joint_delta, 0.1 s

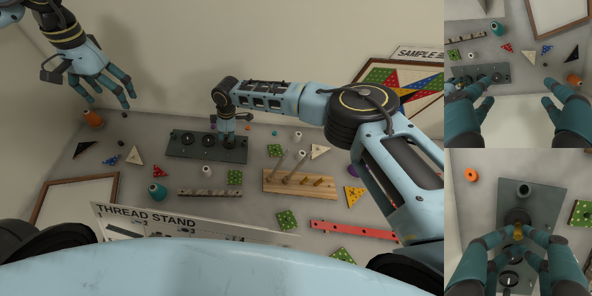R joints 84 1 -109 62 94 -70 -125, 506 26 64, 0 0 -100, -99 -12 0, 7, tips 19 -11 130, 19 12 130, -19 4 131, -19 -5 130. L joints 122 69 -107 108 -76 98 121, 434 317 313, 0 -1 -100, 13 99 0, 80, tips 18 48 131, 19 -48 131, -19 -49 131, -19 48 131. Torso joints 737. Base. Head 5 59. Camera 121 7 621, 51 4 -86, 9 -100 0

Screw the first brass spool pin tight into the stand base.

R497494503482502496621493t500523488i500465476m500464472r500536472 L500500500500500500500501t500500500i500500500m500500500r500500500 B500500500
